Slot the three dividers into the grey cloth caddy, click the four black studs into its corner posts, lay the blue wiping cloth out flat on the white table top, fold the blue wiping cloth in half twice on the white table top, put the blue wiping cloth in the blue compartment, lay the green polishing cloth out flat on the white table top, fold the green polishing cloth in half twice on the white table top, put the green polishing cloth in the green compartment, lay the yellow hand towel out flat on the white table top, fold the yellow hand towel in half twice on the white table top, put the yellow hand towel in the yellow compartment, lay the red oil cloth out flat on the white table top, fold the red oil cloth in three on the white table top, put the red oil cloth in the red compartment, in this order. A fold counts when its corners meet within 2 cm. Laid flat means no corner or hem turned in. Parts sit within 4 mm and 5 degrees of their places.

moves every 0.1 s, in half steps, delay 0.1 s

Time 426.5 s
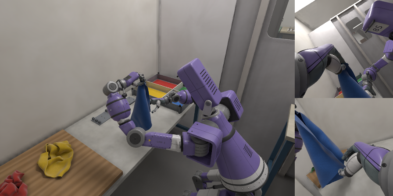C532 R499689512452535420412480543035t515523624i521572625m504574625r488575622e613697561 L490626494557562553455578457000t512453620i517442625m504442625r488447622e483667422

hold
Rr500499500
Rt500504500i500496500m500495500r500494500
hold
Ri500495500m500495500r500494500
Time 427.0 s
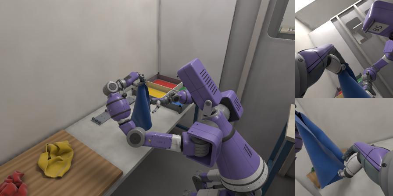C532 R499689512452535420412480544038t515520624i521574625m504573625r488573622e613697561 L490626494557562554455578457000t512453620i517442625m504442625r488447622e483667422

Rt500503500i500496500m500495500r500494500
Rt500503500i500496500m500495500r500494500
Ri500496500m500495500r500494499
Rt500503500i500496500m500495500r500494499
